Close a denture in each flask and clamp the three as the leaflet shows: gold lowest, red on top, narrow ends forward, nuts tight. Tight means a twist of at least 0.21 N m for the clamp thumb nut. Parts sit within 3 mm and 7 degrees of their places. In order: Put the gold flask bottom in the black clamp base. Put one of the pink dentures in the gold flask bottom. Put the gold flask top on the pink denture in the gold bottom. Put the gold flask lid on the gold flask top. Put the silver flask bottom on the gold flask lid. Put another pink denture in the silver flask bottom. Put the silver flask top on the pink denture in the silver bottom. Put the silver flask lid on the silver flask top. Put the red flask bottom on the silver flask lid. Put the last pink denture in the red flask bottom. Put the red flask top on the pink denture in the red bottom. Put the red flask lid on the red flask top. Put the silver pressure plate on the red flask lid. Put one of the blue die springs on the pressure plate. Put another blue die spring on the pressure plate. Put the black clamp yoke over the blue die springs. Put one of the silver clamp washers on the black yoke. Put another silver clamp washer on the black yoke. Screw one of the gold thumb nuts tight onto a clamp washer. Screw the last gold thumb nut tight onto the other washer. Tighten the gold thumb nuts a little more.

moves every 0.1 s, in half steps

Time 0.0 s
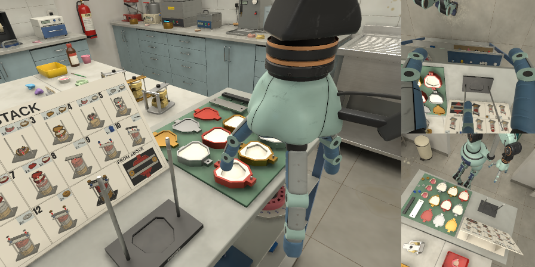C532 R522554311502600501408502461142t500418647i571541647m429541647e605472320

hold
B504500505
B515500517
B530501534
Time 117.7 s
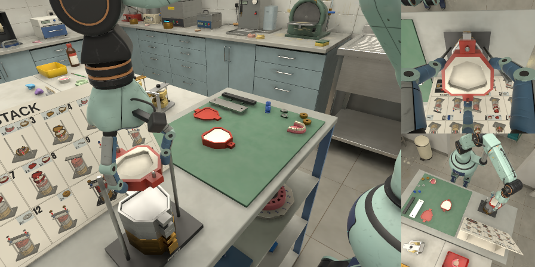C532 R468567335501600501405501470093t500450647i543523646m443532647e552487349

R504578500
R502556500
R500540502i456481483
R502522502
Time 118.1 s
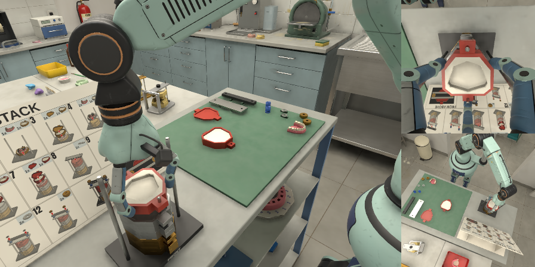C532 R468578335500600501405500470093t500450647i543523646m443532647e550489349

R502512502
hold
hold
hold
R502500500
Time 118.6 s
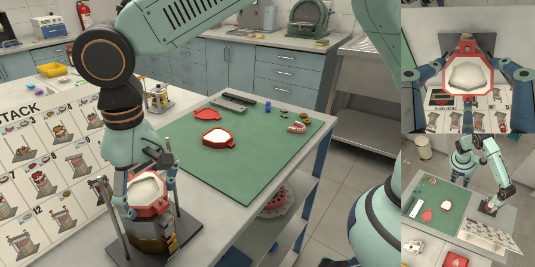C532 R468580335500600501405500470093t500450647i542524646m443532647e549489349

R502502500500498500500
R502504500
R502508500
R502510500
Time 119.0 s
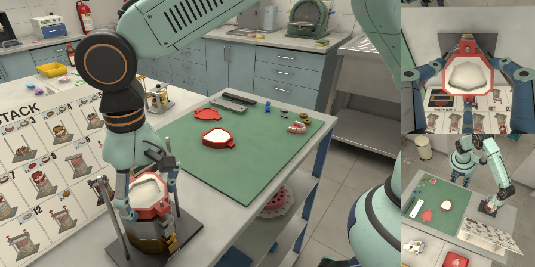C532 R469581335500600501405500469093t500450647i542524646m443532647e549489349

R502508500
R500508500
R500508500t500529493i455482482m549474490
hold
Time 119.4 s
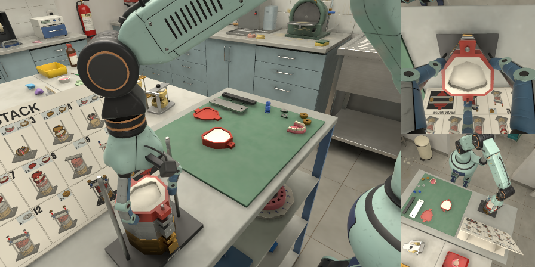C532 R469583335500600501405500469093t500450646i542524646m443532647e549490349

hold
R500504500t500518497i472487493m530484499
Rt500503500i495498500m505497501
R500502500t500498500i501501500m499501500
R500498500t500496500i503502500m497502500
R500492500t500489500i509506500m494504500
R502480500t500480499i520512499m487508499
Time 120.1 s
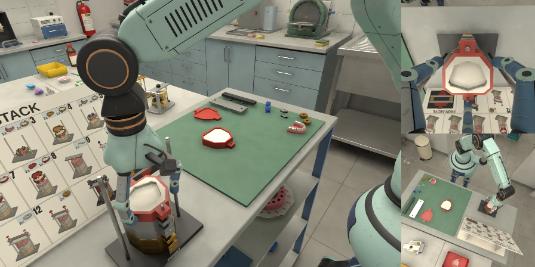C532 R469582335500600501405500469108t500442647i548528647m437535647e549490349

R500462500t500484500i516510500m489507500
R500446500t500491500i509505500m497502500
R498424500m505498500
R500406502m508495500
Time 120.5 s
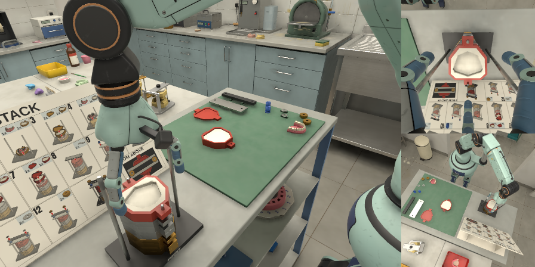C532 R468568335500600501405500469130t500429647i561535647m433538647e552487349

R503396506t500501500m508496499
R510404513
R536432533
R562466554
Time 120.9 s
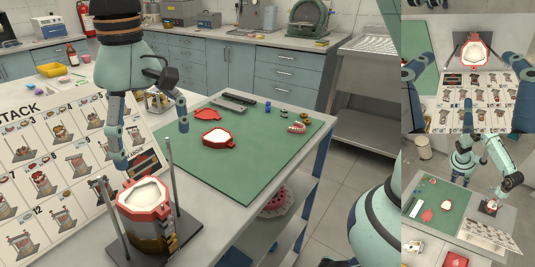C532 R472551339500600501405500469124t500430647i561535647m440535646e558482351

R576490568
R580510570
R576522568
R573528563
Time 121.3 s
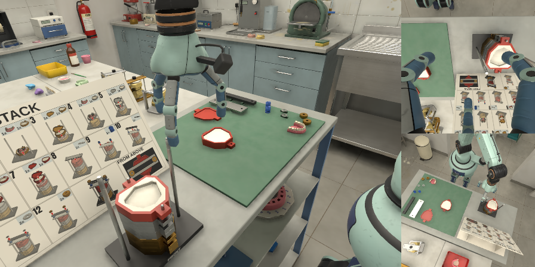C532 R491553355499600500405500469124t500430647i561535647m440535646e575474357

R575530564
R574530566
R574530566
R575530564
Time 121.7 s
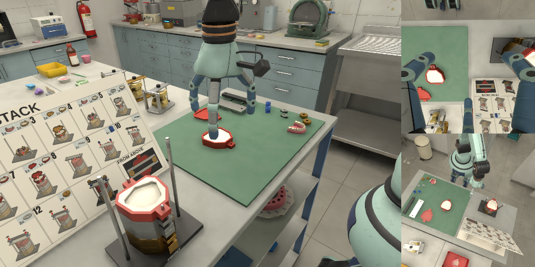C532 R508560370499600500405499469124t500430647i561535647m440535646e588469360

R575530564
R574530566
R574532566
R573534561502498498500
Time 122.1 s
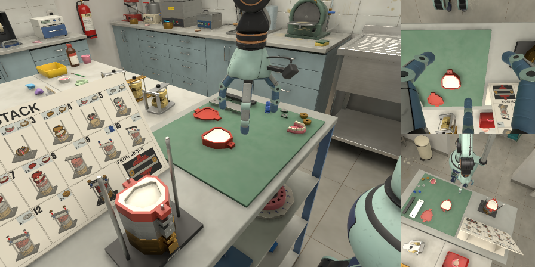C532 R524567384500600500405500469124t500430647i561535647m440535646e598467360

R573534561
R575534564
R572532565
R572530567
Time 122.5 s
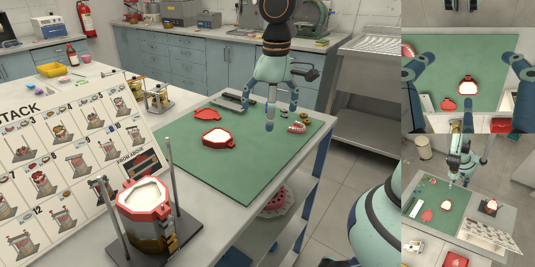C532 R540574398499600500405500468124t500430647i561535647m440535646e603466358

R572530567
R574532570500500498500
R572532567
R572532567
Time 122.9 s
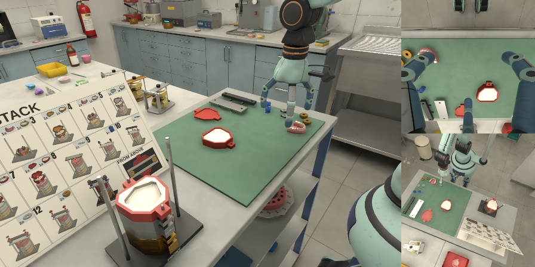C532 R556581412500600499405499468124t500430647i561535647m440535646e602467359

R572532565
R572532565
R572538565
R567544561
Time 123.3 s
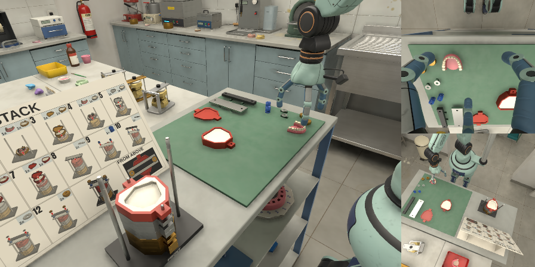C532 R571588425499600499405499468124t500430647i561535647m440535646e599468366

R553550547
R534554532
R518544516
R509530507
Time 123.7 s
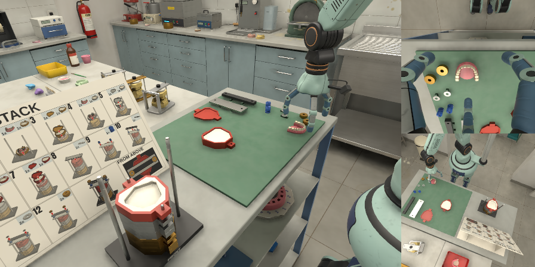C532 R579599432500600500405500468124t500430647i561535647m440535646e596471377

R504514502
hold
R500500500
hold
Rt500504500i495498500m506496500
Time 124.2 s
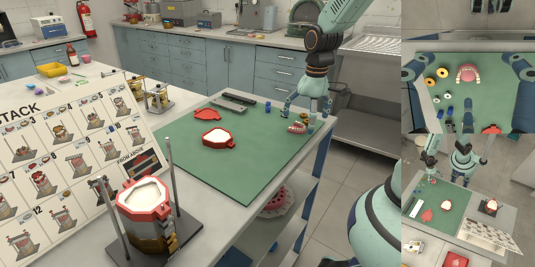C532 R580600432500600500405500468124t500430647i561535647m440535646e595471378

R500500502t500510500i490495500m511493500
R498502504i490494500m511493500
R498504504t500508500i490494500m511494500
R500504502t500505500i490494500m511494500
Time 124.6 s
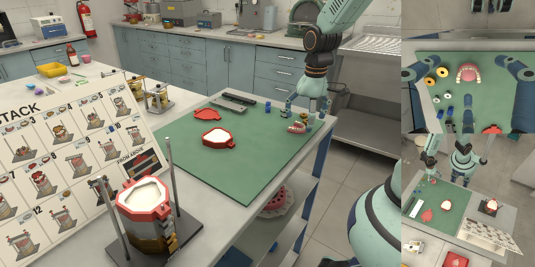C532 R579601433500600500405500468098t500441647i550529647m453527646e595472379

R500508500t500505500i490494500m511494500
R500512498t500506500i490494500m511494500
R500516500t500508500i490494500m510494500
R500518500t500509500i490494500m510494500
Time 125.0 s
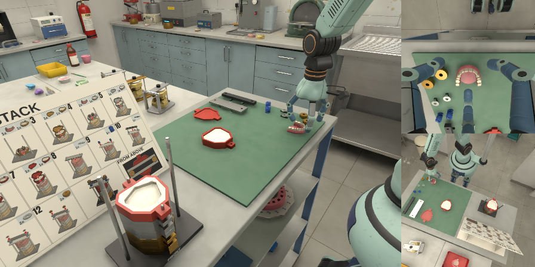C532 R579604433500600500405500468074t500449647i538522647m465520646e594472381

R500522500t500509500i489494500m510494500
R500522500t500512500i489494500m510494500
R500518500t500512500i489494500m510494500
R500512500t500512500i490494500m505497500
